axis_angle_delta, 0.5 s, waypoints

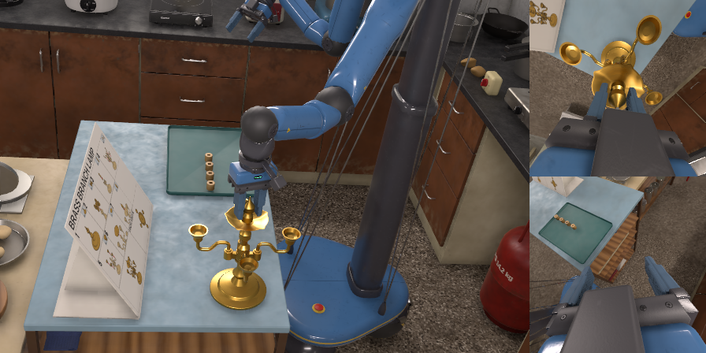R 417 -363 264, 55 50 -67, 67 -74 0, 94. L 464 626 248, 0 0 -100, -95 -33 0, 36. Base. Camera 640 1757 1126, -15 -81 -56, -99 10 12

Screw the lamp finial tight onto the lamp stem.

right position: 0.0 0.0 0.0
left position: -0.1 0.0 0.0; rotation: 0.00 0.00 1.00 63.1
base: 0.0 0.0 0.0
